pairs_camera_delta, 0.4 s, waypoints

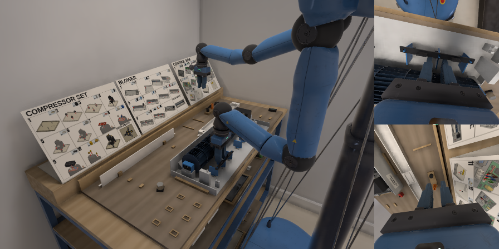R 93 -242 1460, 3 89 46, -77 -27 57, 22. L 145 146 1019, 2 89 46, -57 39 -73, 24. Base. Camera 666, -2 -89 -46

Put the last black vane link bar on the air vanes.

R: position x=+0 y=+0 z=+0 | L: position x=-7 y=-30 z=-23 rotation rx=+0.2 ry=-0.3 rz=+0.1 | base forward=+0 left=+0 turn_left=+0.0
